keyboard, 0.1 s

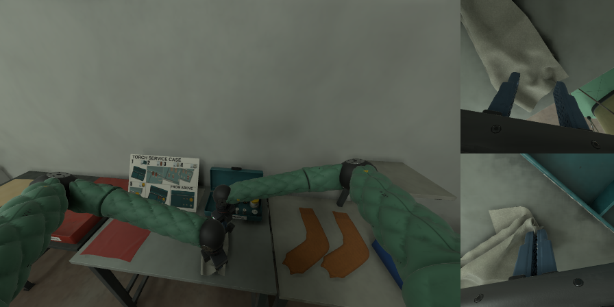R -31 691 487, 0 100 0, 74 0 68, 3. L -54 658 321, 2 99 15, 53 12 -84, 46. Camera 716, 0 49 87, 100 0 0

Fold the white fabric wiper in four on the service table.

R> z2 L> a6 r5 e1
